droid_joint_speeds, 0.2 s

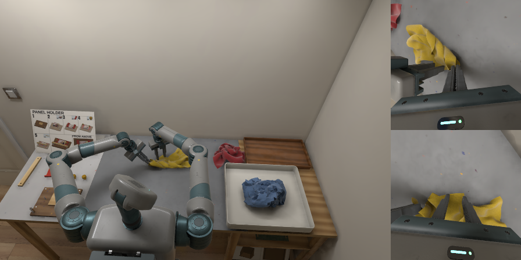R joints 82 2 -90 55 -96 85 -160, 723 33 19, -1 0 -100, 56 -83 -1, 40. L joints 80 40 -87 101 -93 63 -70, 646 105 60, 14 -41 -90, -74 56 -36, 3. Torso joints 655. Base. Camera -354 -232 1349, 71 2 -70, 5 -100 2

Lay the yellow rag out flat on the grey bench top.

[0.00, -0.01, -0.02, -0.01, -0.01, -0.01, -0.01, 0.69, 0.00, 0.00, 0.00, 0.00, 0.00, 0.00, 0.00, 0.96, 0.000, 0.000, 0.000, 0.00]
